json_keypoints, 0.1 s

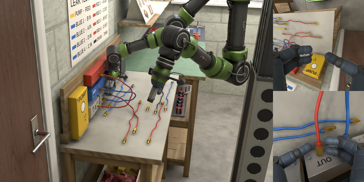R 638 -90 904, 7 34 -94, -2 94 34, 25, tips 0 -22 130, 12 20 130, -12 20 130. L 330 380 1143, 23 -38 -90, 17 92 -35, 24, tips 0 21 129, 12 -20 130, -12 -20 130. Base. Camera 184 1411 1614, 18 -90 -40, -98 -21 2
{"right": {"points": [629.5, -131.1, 1016.7, 638.8, -111.2, 896.6, 638.1, -68.9, 912.0], "thumb": [0.0, -21.8, 129.6], "index": [11.5, 20.4, 130.5], "middle": [-11.5, 20.2, 130.4]}, "left": {"points": [302.5, 425.0, 1250.7, 333.9, 400.0, 1135.5, 326.6, 359.4, 1150.7], "thumb": [0.0, 20.8, 129.1], "index": [11.5, -20.2, 130.4], "middle": [-11.5, -20.2, 130.1]}, "base": [0.0, 0.0, 0.000]}

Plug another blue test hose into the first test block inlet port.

{"right": {"points": [625.4, -133.3, 1022.1, 634.6, -113.1, 902.1, 633.8, -71.4, 917.3], "thumb": [0.0, -21.4, 129.5], "index": [11.5, 20.2, 130.5], "middle": [-11.5, 20.4, 130.3]}, "left": {"points": [302.5, 425.1, 1250.7, 333.9, 400.1, 1135.4, 326.5, 359.4, 1150.7], "thumb": [0.0, 21.0, 128.5], "index": [11.5, -20.4, 129.9], "middle": [-11.5, -20.1, 130.2]}, "base": [-0.1, 0.0, 0.000]}
